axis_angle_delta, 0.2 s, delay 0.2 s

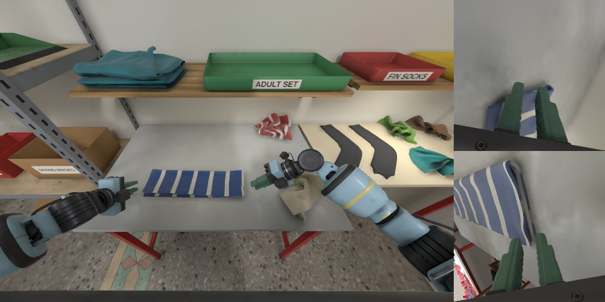R 505 -110 805, -1 74 -67, 0 -67 -74, 16. L 500 355 800, 74 -7 -67, 67 0 74, 16. Base. Head 0 46. Camera 197 0 1305, 70 0 -72, 0 -100 0

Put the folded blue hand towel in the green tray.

right position: -0.3 0.1 0.6; rotation: -0.17 0.48 -0.86 7.5; gripper: 2.0
left position: 0.4 0.0 0.5; rotation: 0.36 0.38 -0.85 4.9; gripper: 2.1
base: 0.0 0.0 0.0
head: 0.0 0.1
